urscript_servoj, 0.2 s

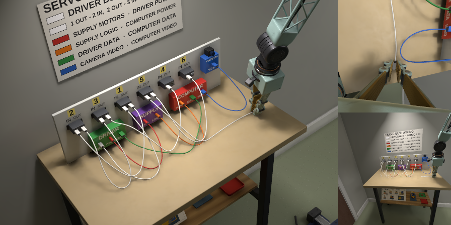R joints 59 23 135 -41 17 172, 273 -521 27, -7 -24 -97, -20 -95 25, 12. Torso joints 61. Base. Camera 1314 474 1198, -41 -65 -64, -81 59 -8
servoj([1.0219, 0.3955, 2.3500, -0.7194, 0.2934, 3.0105])
rq_move(238)
set_torso([0.061])
set_base([0.000, 0.000, 0.0000])

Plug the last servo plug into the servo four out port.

servoj([1.0195, 0.3857, 2.3502, -0.6987, 0.3017, 2.9912])
rq_move(255)
set_base([0.000, 0.000, -0.0003])
